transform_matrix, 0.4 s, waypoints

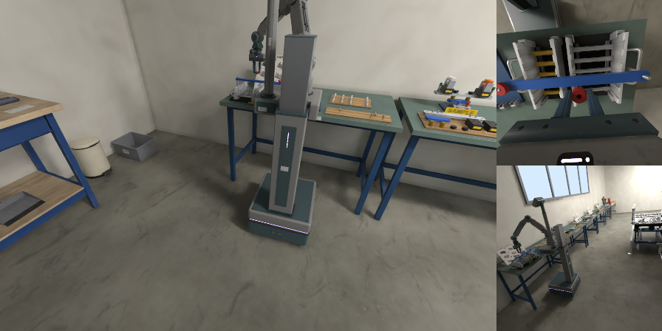R 403 358 205, 0 0 -100, 8 100 0, 28. Base. Camera -1295 -133 569, 78 26 -57, 31 -95 0
matrix: -0.997 0.081 -0.002 0.403 0.081 0.997 -0.003 0.358 0.002 -0.003 -1.000 0.205; gripper: 0.028
base: 0.000 0.000 0.000

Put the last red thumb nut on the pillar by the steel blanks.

matrix: -0.933 -0.361 -0.002 0.405 -0.361 0.933 0.002 0.485 0.001 0.002 -1.000 0.201; gripper: 0.000
